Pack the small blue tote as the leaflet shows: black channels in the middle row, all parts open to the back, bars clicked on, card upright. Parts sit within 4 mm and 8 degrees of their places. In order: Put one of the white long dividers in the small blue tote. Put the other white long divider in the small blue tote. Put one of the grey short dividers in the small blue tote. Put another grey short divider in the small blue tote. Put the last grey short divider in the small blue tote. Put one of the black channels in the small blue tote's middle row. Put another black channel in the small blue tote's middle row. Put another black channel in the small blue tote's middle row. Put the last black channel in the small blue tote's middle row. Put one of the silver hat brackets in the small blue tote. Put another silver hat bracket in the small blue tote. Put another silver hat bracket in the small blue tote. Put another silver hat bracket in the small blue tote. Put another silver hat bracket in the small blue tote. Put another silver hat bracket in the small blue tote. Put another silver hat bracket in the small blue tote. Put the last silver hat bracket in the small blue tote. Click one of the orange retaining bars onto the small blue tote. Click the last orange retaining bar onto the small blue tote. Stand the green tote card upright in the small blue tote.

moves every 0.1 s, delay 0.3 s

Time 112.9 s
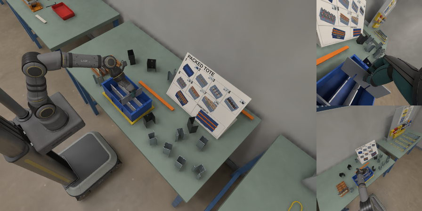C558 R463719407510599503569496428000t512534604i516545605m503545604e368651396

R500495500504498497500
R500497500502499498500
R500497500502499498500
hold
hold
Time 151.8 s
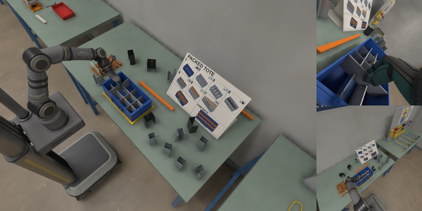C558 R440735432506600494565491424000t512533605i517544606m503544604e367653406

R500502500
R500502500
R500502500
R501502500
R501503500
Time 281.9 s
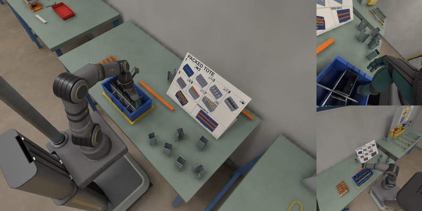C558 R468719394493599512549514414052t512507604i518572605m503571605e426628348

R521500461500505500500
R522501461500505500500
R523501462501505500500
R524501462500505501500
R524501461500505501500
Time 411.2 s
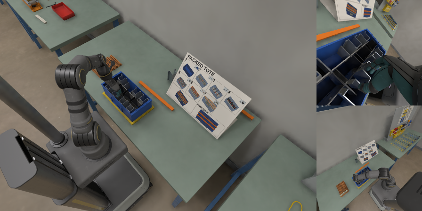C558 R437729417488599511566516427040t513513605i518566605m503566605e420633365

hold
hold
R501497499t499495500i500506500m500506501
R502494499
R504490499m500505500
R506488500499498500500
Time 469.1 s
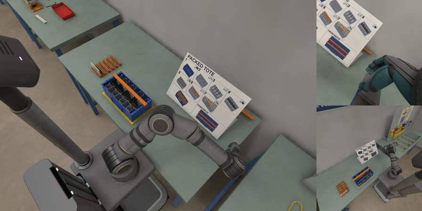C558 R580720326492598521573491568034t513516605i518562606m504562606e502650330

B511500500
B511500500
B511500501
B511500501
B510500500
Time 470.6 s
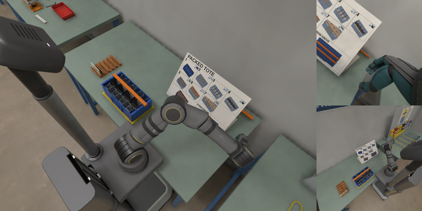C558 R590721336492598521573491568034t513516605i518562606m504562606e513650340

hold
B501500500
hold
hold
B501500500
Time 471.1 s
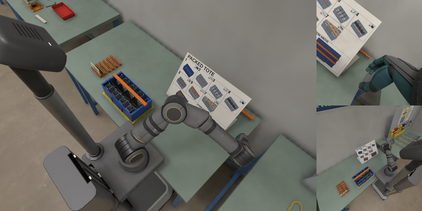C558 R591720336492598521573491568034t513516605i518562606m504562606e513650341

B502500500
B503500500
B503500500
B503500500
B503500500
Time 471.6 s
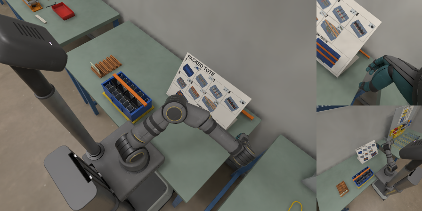C558 R591720337492598521573491568034t513516605i518562606m504562606e514650342

B503500500
B504500500
B504500500
B505500500
B505500500
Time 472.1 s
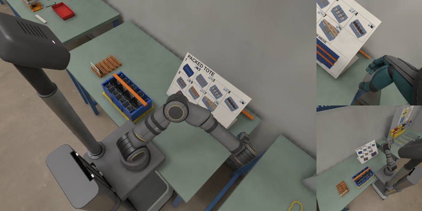C558 R592720338492598521573491568034t513516605i518562606m504562606e515650343

B505500500
B505500501
B505500501
B505500500
B506500500
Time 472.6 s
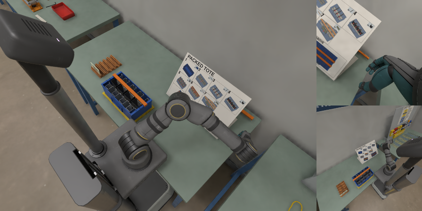C558 R594720340492598521573491568034t513516605i518562606m504562606e517650344

B506500500
B506500500
B505500500
B506500500
B506500500
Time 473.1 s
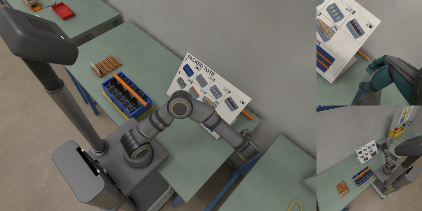C558 R596721342492598521573491568034t513516605i518562606m504562606e519650346

B506500500
B505500500
B506500500
B506500500
B505500500
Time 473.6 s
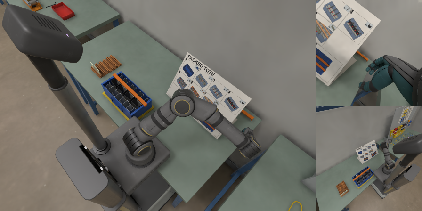C558 R599720344492598521573491568034t513516605i518562606m504562606e521650348

B505500500
B505500500
B505500500
B504500500
B504500500
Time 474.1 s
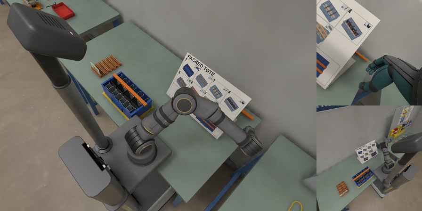C558 R600720346492598521573491568034t513516605i518562606m504562606e523650350

B504500500
B504500500
B504500500
B503500500
B503500500
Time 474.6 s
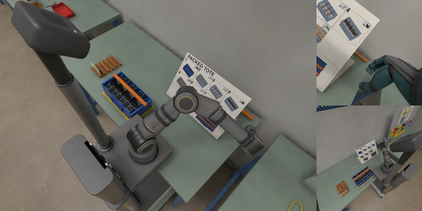C558 R602720347492598521573491568034t513516605i518562606m504562606e525650352

hold
B502500500
hold
B502500501
hold
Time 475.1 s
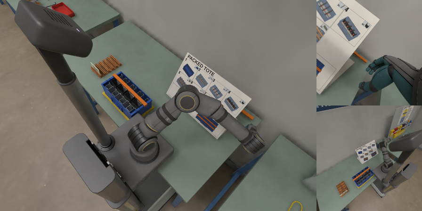C558 R603721348492598521573491568034t513516605i518562606m504562606e526650353

hold
B502500500
B507500500
B510500500
B508500500
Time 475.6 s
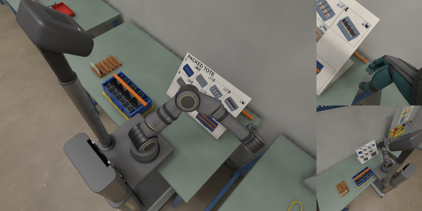C558 R604720349492598521573491568034t513516605i518562606m504562606e526650353

hold
hold
hold
hold
hold
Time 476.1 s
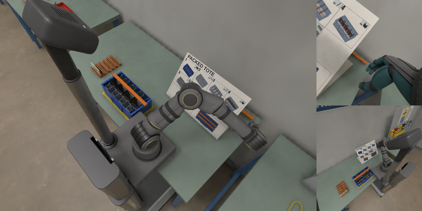C558 R606721351492598521573491568034t513516605i518562606m504562606e529650355

R502502501t500499500i500501500m500501500
R505505502
R509509503501500501500
R512512504
R516516506502500502500
R519520508502501502500
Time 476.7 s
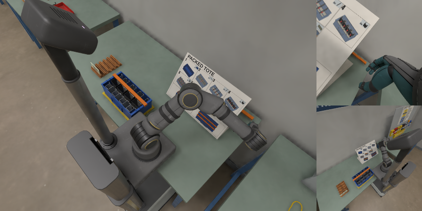C558 R606721351492598521572491568034t513516605i518563606m504563606e529651355

R521523509503501502500
R521524509
R522523510503501501500
R523523512502501501500
R523521514502501501500
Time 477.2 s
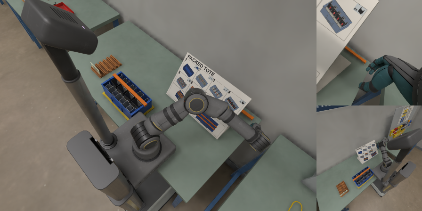C558 R613728354489597523573492568035t513515605i518563606m504563606e536658354

R523520517501500501500
R522517519501500501500
R521516521
R519515522
R516515523
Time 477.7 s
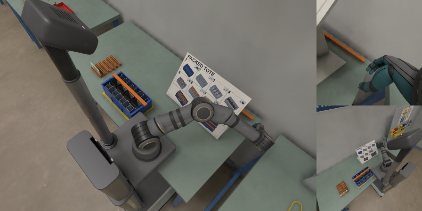C558 R623738359487596526574492567035t513515605i518563606m504563606e543670352

R513513521
R511510516
R507505511
R504502507
R501500504
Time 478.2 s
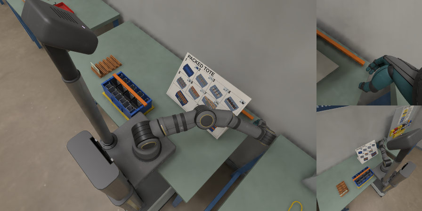C558 R631745369486595527574492567035t513515605i518563606m504563606e547682349

hold
hold
hold
hold
R500500501
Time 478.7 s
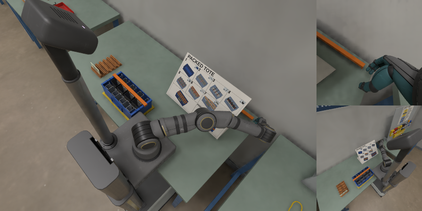C558 R633747372487595527574491567035t513515605i518563606m504563606e548685349

R501500502
R501500504
R501500505
R501500506
R501501506
R502501506
R501501507500500499500
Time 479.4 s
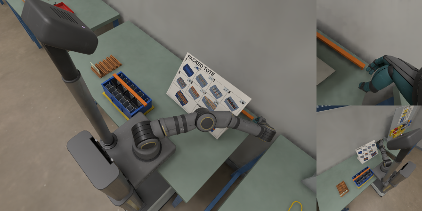C558 R634747374487595527574491567035t513515605i518563606m504563606e548686349

R501500507
R501500507
R501500506
R501500506
R501500507499501500500
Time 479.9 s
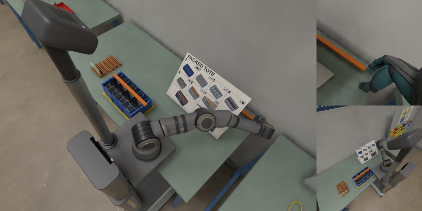C558 R634747376487596527574491567035t513515605i518563606m504563606e548687350

R501500507
R502500507
R502500507
R501500507
R501500507500500499500
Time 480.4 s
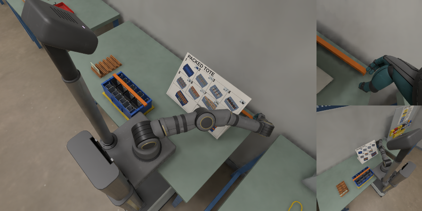C558 R635748379488596526574492567035t513515605i518563606m504563606e548687351

R501500507
R501500507499500499500
R500500507499500499500
R500500507499500499500
R500500507499500499500
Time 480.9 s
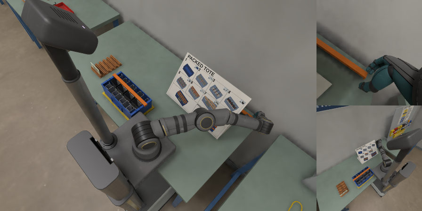C558 R635748382488596526574491566035t513515605i518563606m504563606e548689351

R500501507499500499500
R500501507498500499500
R501501507
R501500507499500499500
R501501506499500499500
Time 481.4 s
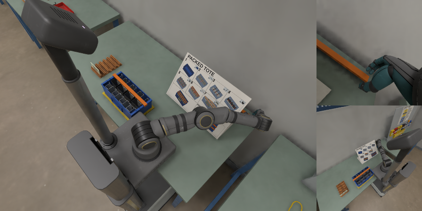C558 R636748385490596524574491567035t513515605i518563606m504563606e547689353

R500501505
R500503503499500499500
R500505501
R500506500
R500506500
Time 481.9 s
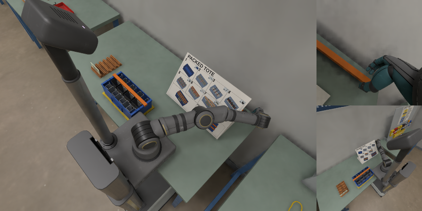C558 R636749388491597522574492567035t513515605i518563606m504563606e547690354

R500505500
R500505500
hold
hold
hold
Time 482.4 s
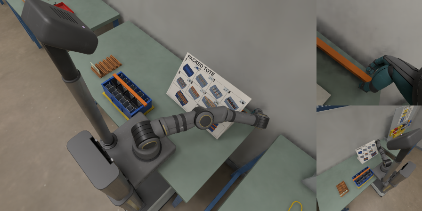C558 R636751388492597522574491567035t513515605i518563606m504563606e547691354

hold
hold
hold
R499499501
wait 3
R500500499
R500502499
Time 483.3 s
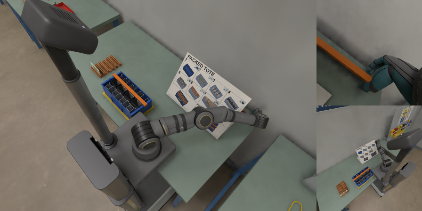C558 R636752389492597522574491567035t513515605i518563606m504563606e547691354

R500503499
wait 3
Rt500506500i500494500m500494500
hold
Rt500506500i500494500m500494500
Rt500506500i500494500m500494500
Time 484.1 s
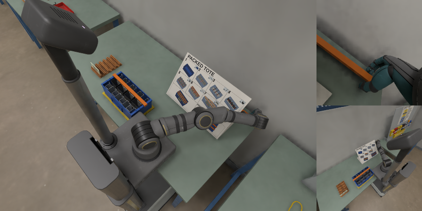C558 R636753388492597522574491567035t513515605i518563606m504563606e547692354

Rt500505500i500494500m500494500
Rt500505500i500494500m500494500
Rt500501500i500495500m500494500
Rt500509497i500494498m500497498
Rt501518494i499490496m500496497
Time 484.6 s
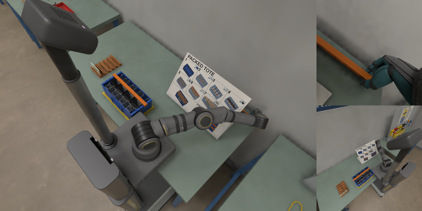C558 R636753388492597522574491567018t513524605i518554606m504554606e547692354

Rt502525490i499487494m500495496
Rt502523491m500494497
Rt502521492i500486494m500493497
Ri500488496
Rt502507498
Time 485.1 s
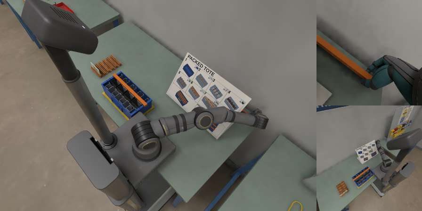C558 R636753388492597522574491567013t513527604i517552605m503552605e547692354

Rt502507497i499492497m500498500
Rt502508497
R501499499t500494504i500501502m500500503
R501499497t500495504m500500503
R502499495500500499500i500499501m500498502
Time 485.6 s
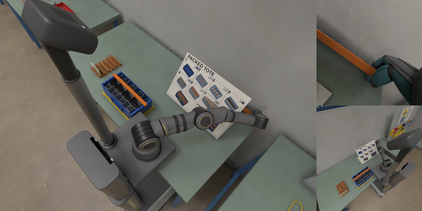C558 R636753388492597522574491567000t513539600i517545603m503545602e547692354

R502499495499500499500t500501501i500496500m500496500
R503499495499500499500t501504499i500496499m500498499
R503499495499500499500t502513495i500492497m500496498
R503498495499500499500t503520491i499487494m501495497
R503499494t502519491i499487494
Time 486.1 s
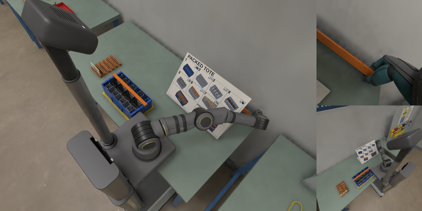C558 R636753387492597522574491567000t512534604i517545605m503544605e547692353

R503499494499500499500i498487494
R503499494499500499500m500496498
R503498494
R503498494499500499500
R503498493
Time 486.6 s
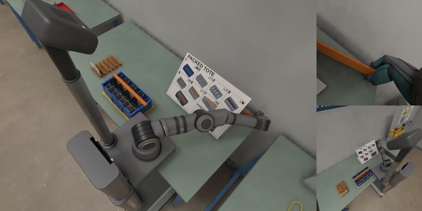C558 R638752385493598520574491567000t513539603i521542605m504541604e548693351

R503498493499500499500
R502498493499500499500
R502499494
R503499495499500499500
R503499495499501499500
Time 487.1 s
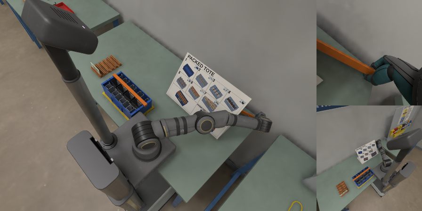C558 R639752382495598519574491567000t512539602i518543605m504541604e548693350

R503499495
R503498495499500499500
R503499495499500499500
R503499493499500499500
R503499493499500499500
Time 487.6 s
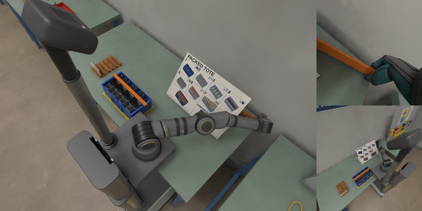C558 R640751379496598517574491567000t512539602i518543605m504541604e548694349

R503499493499500499500
R503499494499500499500
R503499494
R503499494499500499500
R503499494
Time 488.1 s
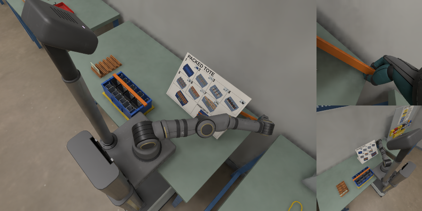C558 R642751377498599516574491567000t512539602i518543605m504541604e549695346

R503499494499500499500
R503499495499500499500
hold
R501499498e500505494
hold
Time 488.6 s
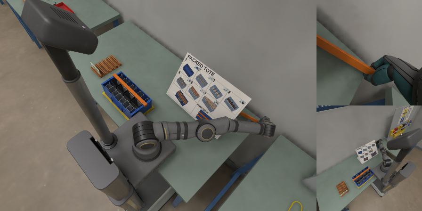C558 R643751374499599515574491567000t512539602i518543605m504541604e549698342

hold
hold
R501499500
R503499497499502499500e499489511
R502499495499504498500
R501500495498506498500
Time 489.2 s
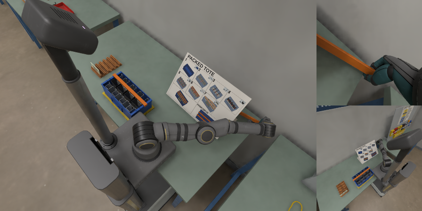C558 R644751373500599514574491567000t512539602i518543605m504541604e549700340

R500499500500500500500
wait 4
R500496500
R500492501
R500488501e500488501
Re500489501
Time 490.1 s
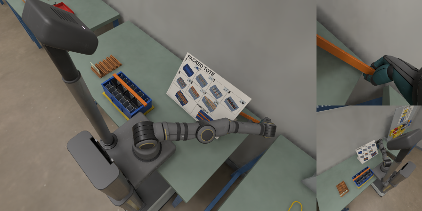C558 R644750372500599514574491566000t512539602i518543605m504541604e549699341

hold
hold
hold
hold
R500498498499503498500
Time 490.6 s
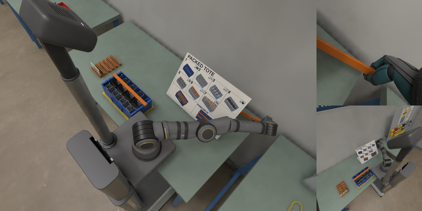C558 R644747372500599514574491566000t512539602i518543605m504541604e549696341

R492500497497505498500
R486500498496506498500
R484501498496506499500
R490500498
hold
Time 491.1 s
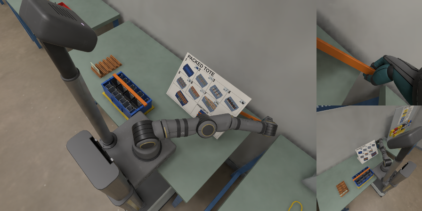C558 R644747372502599513576490564000t512539602i518543605m504541604e549689347

hold
hold
hold
R501500498499501499500
R501501495499502499500
R502501494498503499500
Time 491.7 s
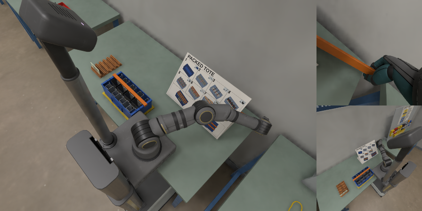C558 R640747371504599509579491560000t512539602i518543605m504541604e546679354

R502501493498504499500
R502500494498504499500
R502500493499504499500
R502500493499503499500
R501501494499503499500
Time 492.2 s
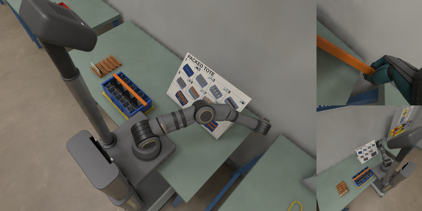C558 R641748369505600507581492557000t512539602i518543605m504541604e545678354

R501501494498503499500
R501501494498503499500
R502501493498503499500
R502501494499503499500
R502500494499504499500
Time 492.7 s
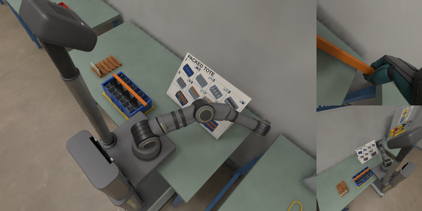C558 R641748366507600505584491553000t512539602i518543605m504541604e545677355

R502499493499504499500
R502499493498503499500
R502499493498503499500
R502500493499503499500
R501500493499503499500
